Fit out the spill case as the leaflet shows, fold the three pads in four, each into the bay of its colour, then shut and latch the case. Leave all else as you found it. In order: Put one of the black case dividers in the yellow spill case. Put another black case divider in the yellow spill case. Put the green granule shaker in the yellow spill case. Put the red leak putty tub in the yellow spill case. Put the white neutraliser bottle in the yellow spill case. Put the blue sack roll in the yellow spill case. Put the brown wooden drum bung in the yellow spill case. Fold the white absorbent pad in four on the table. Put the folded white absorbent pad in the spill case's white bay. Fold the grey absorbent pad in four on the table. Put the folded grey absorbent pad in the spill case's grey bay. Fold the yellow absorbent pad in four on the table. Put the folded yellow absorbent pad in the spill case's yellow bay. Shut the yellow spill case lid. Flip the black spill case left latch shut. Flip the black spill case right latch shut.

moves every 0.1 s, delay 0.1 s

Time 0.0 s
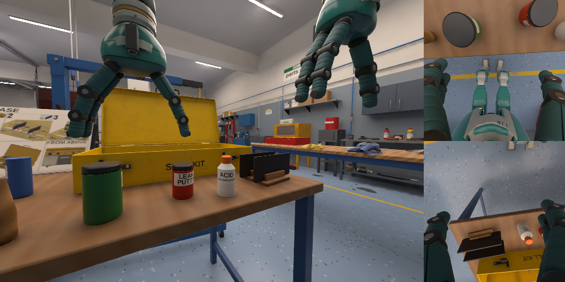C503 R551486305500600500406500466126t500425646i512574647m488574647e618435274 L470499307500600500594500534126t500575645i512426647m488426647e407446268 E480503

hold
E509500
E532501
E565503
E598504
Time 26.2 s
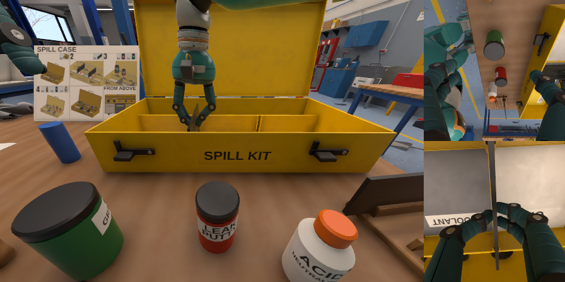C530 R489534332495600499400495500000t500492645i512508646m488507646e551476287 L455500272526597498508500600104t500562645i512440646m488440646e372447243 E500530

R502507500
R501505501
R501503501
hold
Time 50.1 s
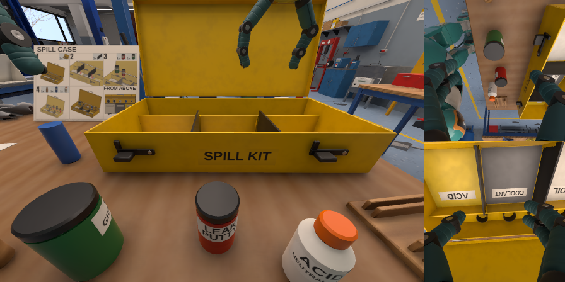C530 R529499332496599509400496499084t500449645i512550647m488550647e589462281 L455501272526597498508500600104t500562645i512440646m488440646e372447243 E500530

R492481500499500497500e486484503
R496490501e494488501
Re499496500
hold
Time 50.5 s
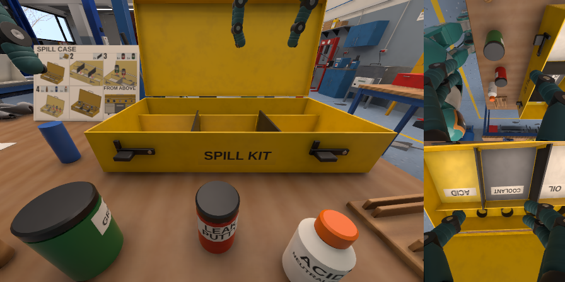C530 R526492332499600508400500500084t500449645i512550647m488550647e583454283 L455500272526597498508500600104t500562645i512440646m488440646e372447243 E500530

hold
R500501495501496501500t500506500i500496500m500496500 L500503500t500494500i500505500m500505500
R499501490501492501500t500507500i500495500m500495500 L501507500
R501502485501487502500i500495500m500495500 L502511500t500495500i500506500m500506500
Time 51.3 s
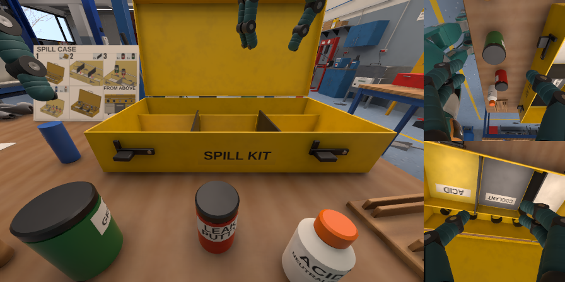C530 R526493324494599510403497475072t500455645i512544646m488544647e591457280 L457506272526597497508500600090t500556645i512448646m488448646e372449245 E500530

R501504482501483502500t500506500i500494500m500493500 L502513499t500497500
R500504481501483502500t500501500i500500501m500500501 L502513499t500497500i500504500m500504500
R500504481501483503500i500502500m500502500 L503514498i500501500m500501500
R500503482501483503500 L503514498t500499500
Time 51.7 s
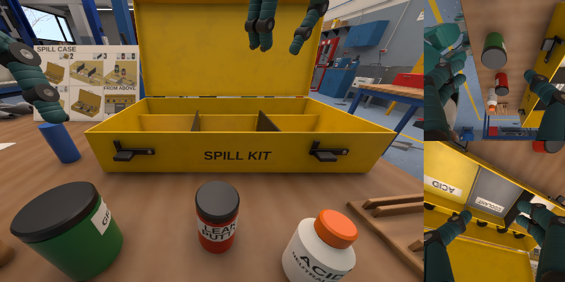C530 R526494315487599510413494450065t500458645i512540647m488540647e597460277 L458512272526597498508500600086t500553645i512450646m488450646e372452247 E500530

R500503482501483502500 L502514499
R500503481501483503500 L502514500i500499500m500499500
R501504481501484503500 L503513499e503503505
R502503482501484502500 L504511499
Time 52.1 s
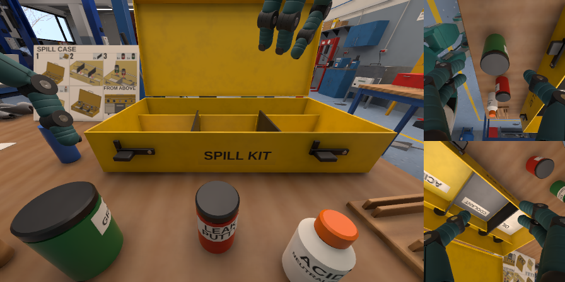C530 R526496307481598508430492429069t500456645i512543647m488543647e603463274 L459519271526597498508500600084t500552645i512450646m488450646e373455249 E500530

R501503483501483502500e510502493 L503510500
R501503483501483503500 L502509500
R500503482501483503500 L502507501
R500504481501483502500 L502507500
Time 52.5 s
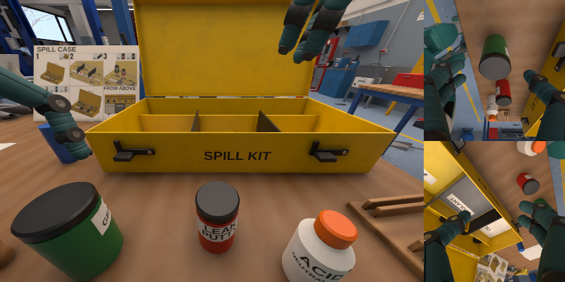C530 R526497298475597504453491412069t500456645i512543647m488543647e607465271 L460524271526597498508500600085t500552645i512450646m488450646e374457251 E500530

R500504481502483502500 L501506500
R500502482502483503500 L501506500
R500502482501483503500 L502506500
R500503482501483502500 L502506500
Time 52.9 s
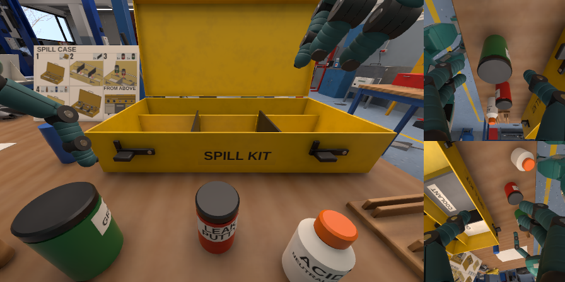C530 R526499290471596500475493403069t500456645i512543647m488543647e611468269 L461526271526597498508500600085t500552645i512450646m488450646e374458252 E500530

R501504482501483502500 L502506500
R501503482501483502500 L501506500
R500502481501483502500 L501506500
R500502482501483503500 L501506500
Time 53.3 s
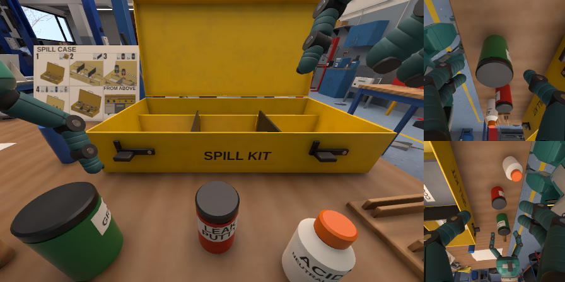C530 R527500281469595493505495400069t500456645i512543647m488543647e613470267 L462529271526597498508500600085t500552645i512450646m488450646e375460253 E500530

R500503483501483503500 L501506500
R500503483501483502500 L501506500
R500503482501483502500 L501505500
R499504484501485502500 L501505500
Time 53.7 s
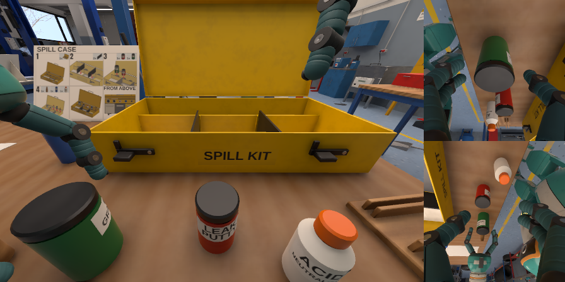C530 R527501273468594487531497405069t500456645i512543647m488543647e614473266 L462532271526597498508500600085t500552645i512450646m488450646e375462254 E500530

R500503486501486502500 L501505501
R500502489501489502500 L501504501
R500501492501493501500 L502502500
R500501496500496500500 L501501499
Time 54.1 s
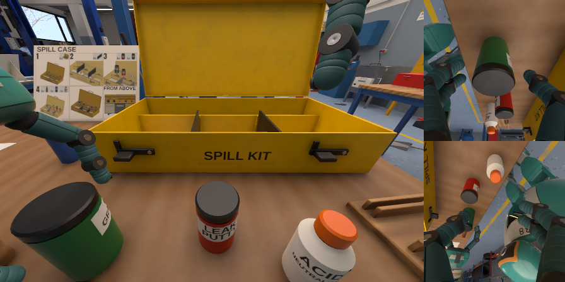C530 R527502267468593483547500412069t500456645i512543647m488543647e614476266 L462534271526597498508500600085t500552645i512450646m488450646e376463255 E500530

hold
R501500500
hold
R500500500 Lt500495500i500505500m500505500
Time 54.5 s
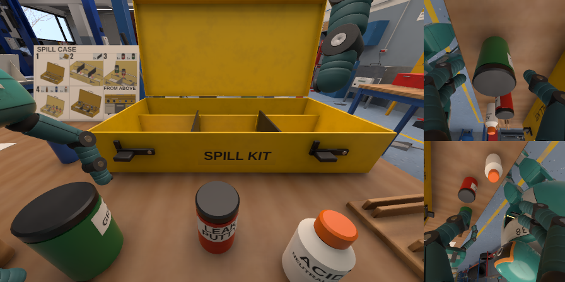C530 R527502266468593482550500413069t500456645i512543647m488543647e614476266 L463534271526597498508500600085t500552645i512450646m488450646e376464255 E500530

hold
Lt500495500i500505500m500505500
Li500505500m500505500
Li500505500m500505500
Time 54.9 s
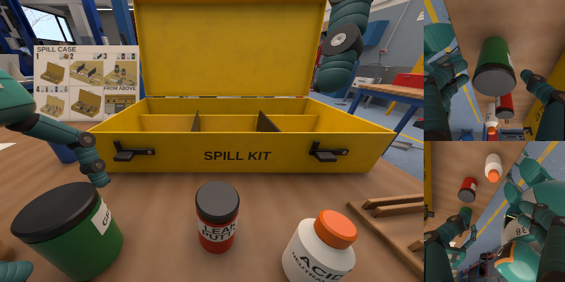C530 R527502266468593482550500413069t500456645i512543647m488543647e614476266 L463534271526597498508500600075t500547645i512455646m488455646e376463255 E500530

Lt500498500i500505500m500505500
Lt500497500i500505500m500505500
Lt500495500i500505500m500505500
Lt500495500i500505500m500505500
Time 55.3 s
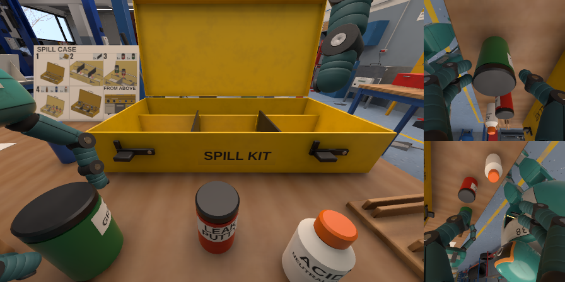C530 R527502266468593482550500413069t500456645i512543647m488543647e614476266 L463534271526597498508500600068t500545645i512460646m488460646e376463255 E500530

Lt500495500i500505500m500505500
Lt500495500i500505500m500505500
Lt500495500i500505500m500505500
Lt500495500i500505500m500505500
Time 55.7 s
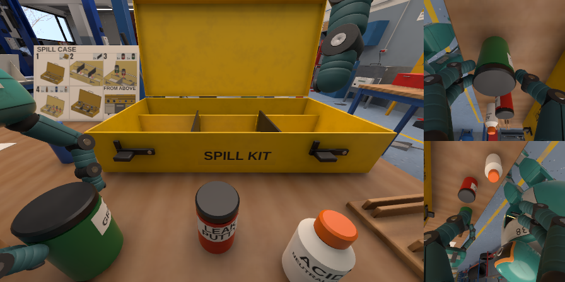C530 R527502266468593482550500413069t500456645i512543647m488543647e614476266 L463534271526597498508500600055t500538645i512466646m488466646e376463255 E500530

Lt500501500i500505500m500499500
Lt500495499i500503499m500504499
Lt500488498i500507499m500508499
Lt500482497i500510498m500512498
Lt500484497i500511498
Lt500483496i500513497m500513497
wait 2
L500488500
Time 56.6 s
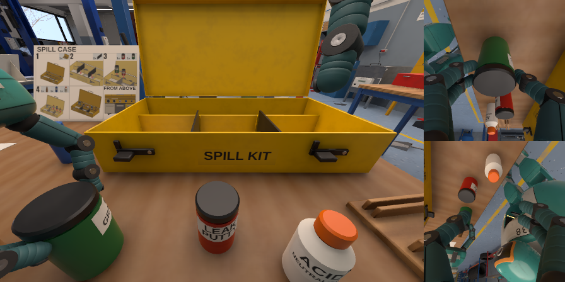C530 R527502266468593482550500413069t500456645i512543647m488543647e614476266 L463534271526597498508500600050t500535645i512469646m488467646e376464255 E500530

L500475500
L499462501
L499452501
L499450502e501473493
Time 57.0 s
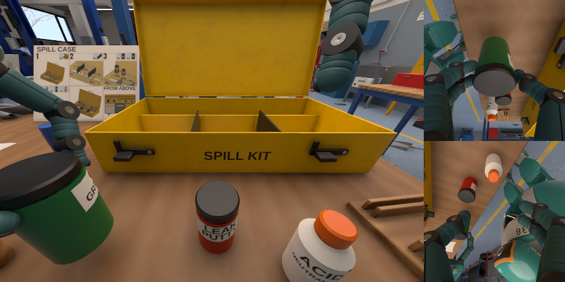C530 R527502266468593482550500413069t500456645i512543647m488543647e614476266 L462521271526597498508500600050t500535645i512469646m488467646e375458253 E500530

Re502497498 L499454505500499500500e502476494
L500465512500494500500
L500477520500488500500
L499491527499484500500
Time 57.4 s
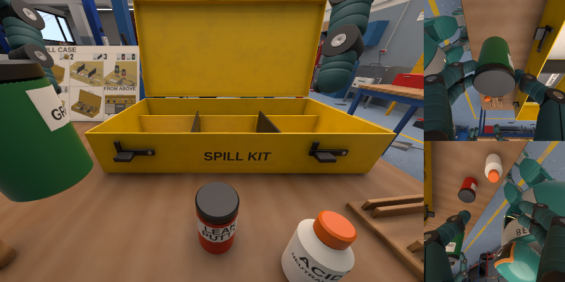C530 R527502266468593482550500413069t500456645i512543647m488543647e614475265 L462504274526597499504499600050t500535645i512469646m488467646e376449251 E500530

L499498532500483500500
L499499534500482500500
L498497534501482500500
L498498533501482500500
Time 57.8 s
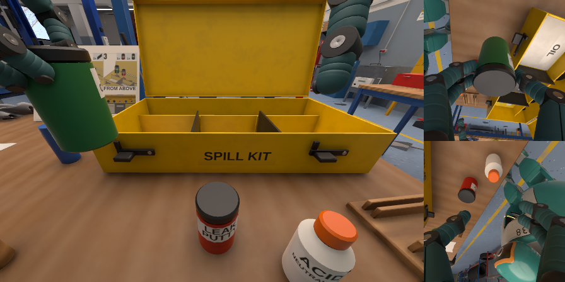C530 R527503266468593482550500413069t500456645i512543647m488543647e614476265 L462502289525597506475501597050t500535645i512469646m488467646e379449254 E500530

L499501532500482500500
L499501533500482500500
L499499535501482500500e512497512
L499498534501482500500
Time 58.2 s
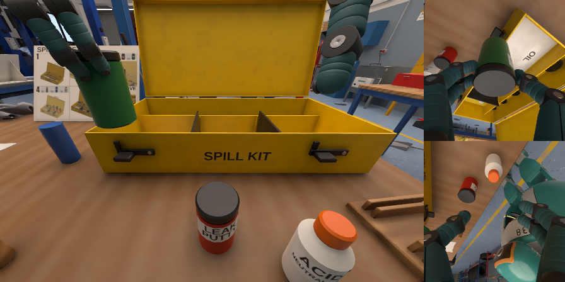C530 R527503266468593482550500413069t500456645i512543647m488543647e614476265 L461502304522597512450501586050t500535645i512469646m488467646e382450259 E500530

L499498533501482500500
L498499532500482500500
L497500533500482500500
L496500533501482500500
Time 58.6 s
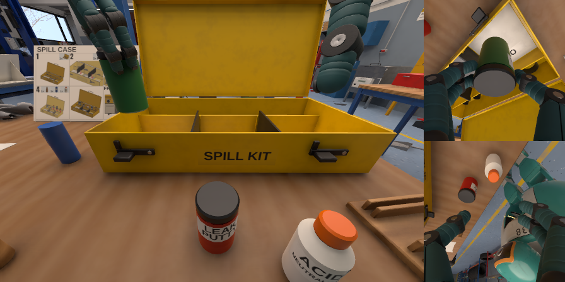C530 R527502266468593482550500413069t500456645i512543647m488543647e614476266 L460501320518597518428501569050t500535645i512469646m488467646e388449265 E500530

L497500533501482501500
L499500532501482500500
L500500532501482500500
L500499533500482500500
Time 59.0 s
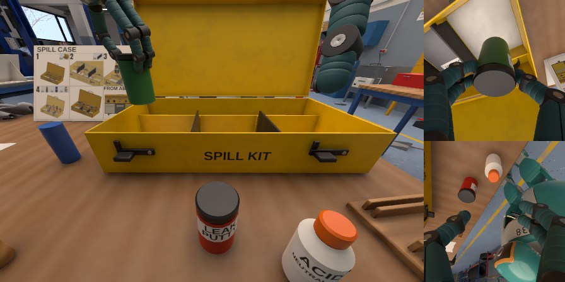C530 R527502266468593482550500413069t500456645i512543647m488543647e614476266 L459502334512597523412500547050t500535645i512469646m488467646e395450270 E500530

L500500533500482500500
L499501533501482500500
L498501534501482500500
L499501531501483500500
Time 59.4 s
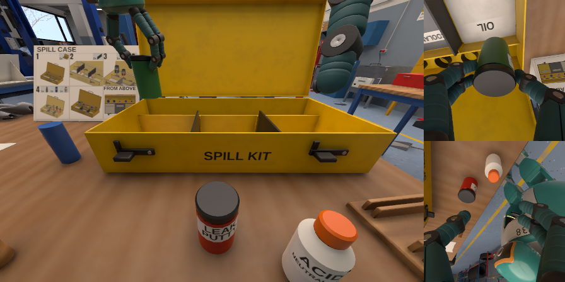C530 R527502266468593482550500413069t500456645i512543647m488543647e614476266 L458502349506597525402500520050t500535645i512469646m488467646e405450277 E500530

L499505528501484501500
L499515523501489501500
L499523518500495500500
L498525512
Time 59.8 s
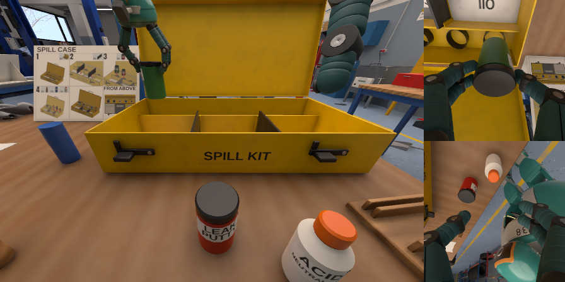C530 R527502266468593482550500413069t500456645i512543647m488543647e614476266 L458507361500597525400500501050t500535645i512469646m488467646e417453282 E500530

L499520506501500500500
L500511502
hold
hold
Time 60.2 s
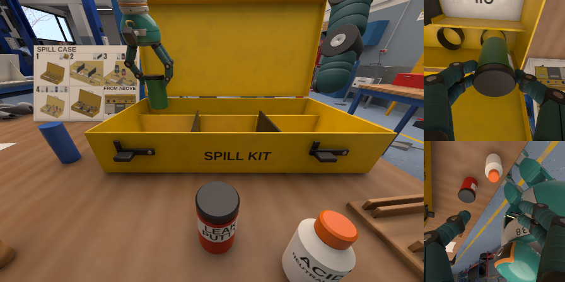C530 R527502266468593482550500413069t500456645i512543647m488543647e614476266 L457514364500597525400500500050t500535645i512469646m488467646e420458284 E500530

hold
L500504500
L501509501
L502514501
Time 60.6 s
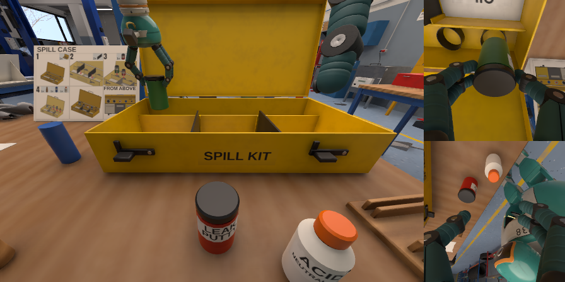C530 R527502266468593482550500413069t500456645i512543647m488543647e614476265 L458515364500597526400500500050t500535645i512469646m488467646e420458284 E500530

L502517501
L502516501
L502512501
L500510500
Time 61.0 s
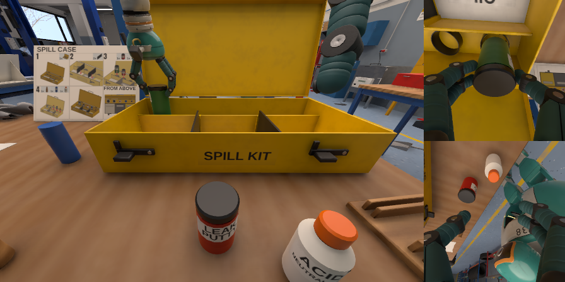C530 R527502266468593482550500413069t500456645i512543647m488543647e614476265 L458522364500597526400500500050t500535645i512469646m488467646e421462284 E500530

L499510500
L499509500
L500508500
L500506500
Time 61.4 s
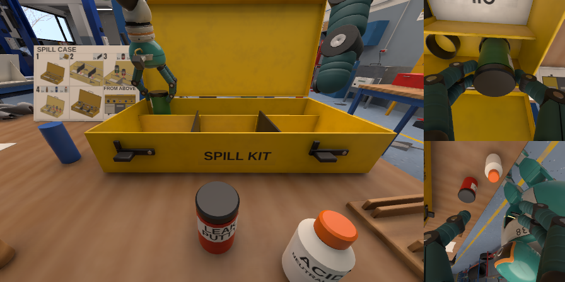C530 R527502266468593482550500413069t500456645i512543647m488543647e614476265 L458527364500597526400500500050t500535645i512469646m488467646e421464285 E500530

L500504500
hold
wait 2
L500501500
L500503500
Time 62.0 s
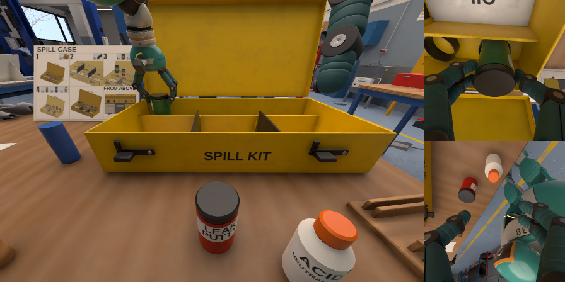C530 R527502266468593482550500413069t500456645i512543647m488543647e614476265 L458528364500597526400500500050t500535645i512469646m488467646e421465285 E500530

L500506500
L500506501
L500507501
L501507501
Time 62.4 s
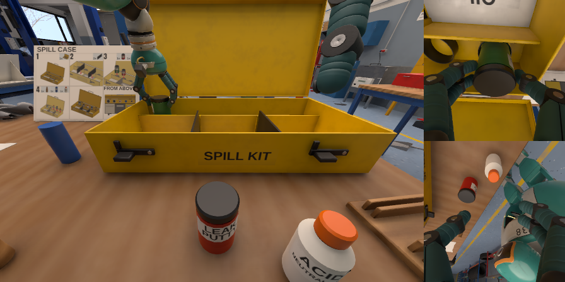C530 R527502266468593482550500413069t500456645i512543647m488543647e614476265 L458531365500597526400500500050t500535645i512469646m488467646e421466285 E500530

L500506500
L500505499
hold
hold
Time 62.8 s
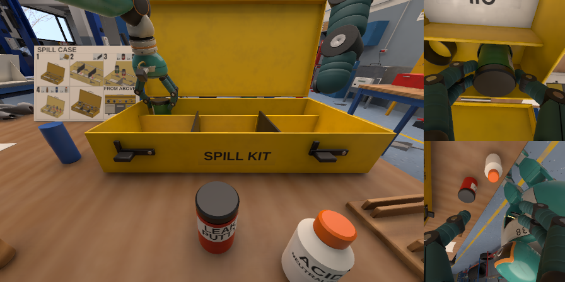C530 R527502266468593482550500413069t500456645i512543647m488543647e614476266 L458532365500597526400500500050t500535645i512469646m488468646e421468285 E500530

L500504500t500488498i500509499m500510499
L500502500t500496500i500503500m500503500
L500501500t500501500i500499500m500499500
L500499500t500502500i500498500m500498500
Lt500503500i500497500m500497500
Lt500504500i500496500m500496500
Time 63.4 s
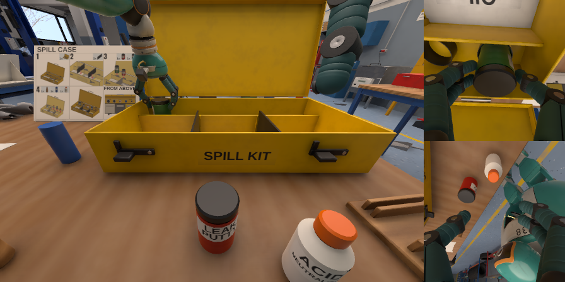C530 R527503266468593482550500413069t500456645i512543647m488543647e614476266 L458532365500597526400500500053t500537645i512468646m488466646e421467285 E500530

Lt500508500i500489500m500491500
Lt500506500
hold
R500501500 L500498499t500502500i500496500m500496500
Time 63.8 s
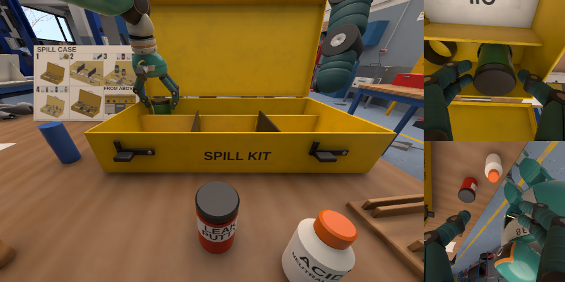C530 R527502266468593482550500413069t500456645i512543647m488543647e614476266 L458532365500597526400500500068t500544645i512459646m488459647e421467285 E500530

R500504500 L501489498t500503500i500496500m500496500
R500507500 L502476497t500503500
R500510500 L501465493
R501513500 L501461488500501500500
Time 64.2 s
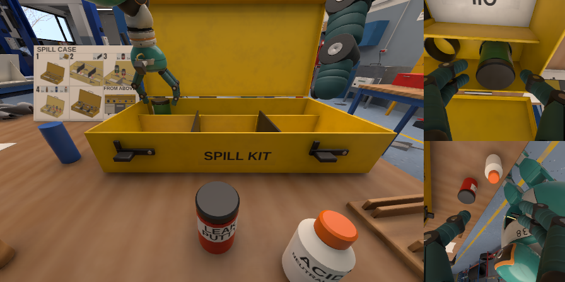C530 R527504266468593482550500413069t500456645i512543647m488543647e614476265 L459527364500597526400500500076t500547645i512454646m488454647e420464284 E500530

R500514500 L504470482500507499500e484479493
R500514500 L507484478500513499500
R500514500 L510495475500516499500
R500514501 L512499473500517499500
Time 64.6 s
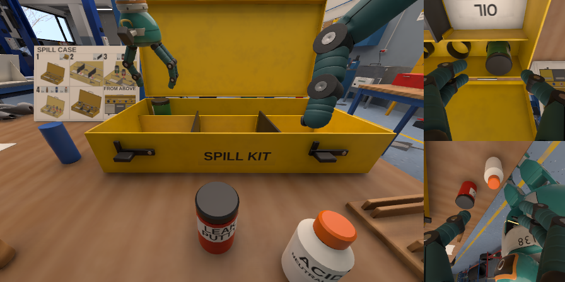C530 R527510266468593482550500413069t500456645i512543647m488543647e615480264 L461514357503596527401500510077t500548645i512454646m488454646e413456281 E500530

R500514501 L513499472501518499500
R499514501 L514498471501518499500
R500514500 L514499470500517499500
R500514500 L514500470500517499500
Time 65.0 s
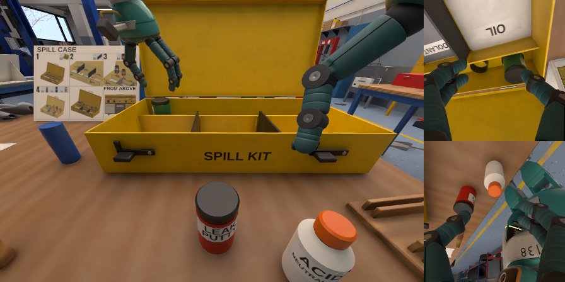C530 R527516267468593482550500413069t500456645i512543647m488543647e615484263 L467513344511596526407501536077t500548645i512454646m488454646e405455278 E500530

R500513500 L512501469500517499500
R499511500 L511501468500517498500
R499509500 L511500469501518498500
R500507500 L512500470501518499500
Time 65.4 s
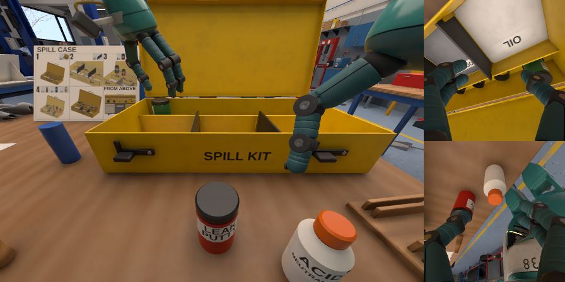C530 R526522267468593482550500413069t500456645i512543647m488543647e615487262 L472513330519595523420502559077t500548645i512454646m488454646e399455274 E500530

R501507500 L512501471500517499500
R501507500 L512501472500517499500
R500506500 L513500472500517499500
R500506500 L514500471500517499500
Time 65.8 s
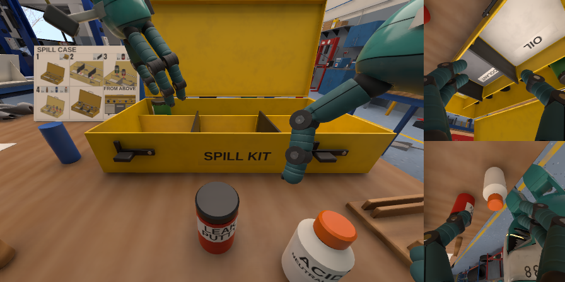C530 R527525267468593482550500413069t500456645i512543647m488543647e616489261 L477514318526595519436502577077t500548645i512454646m488454646e395456272 E500530

R500507500 L514500470501517499500e498498499
R501507500 L514499469501518499500e499498499
R501506500 L514499469500518499500e501500501
R501506500 L515500469500517498500
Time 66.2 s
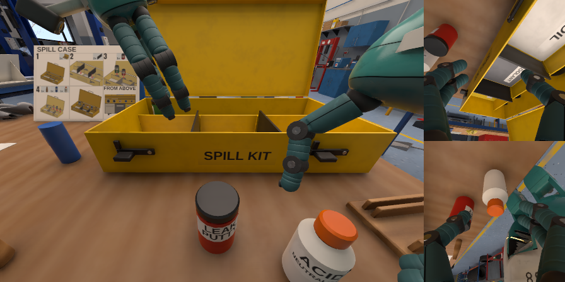C530 R527528267468593481550500413069t500456645i512543647m488543647e616491260 L484513303532594512462501592077t500548645i512454646m488454646e395456272 E500530

R500507500 L515502469500517499500
R499506500 L514501469501517499500
R499507500 L513501471501517499500
R500507500 L512502473500517499500
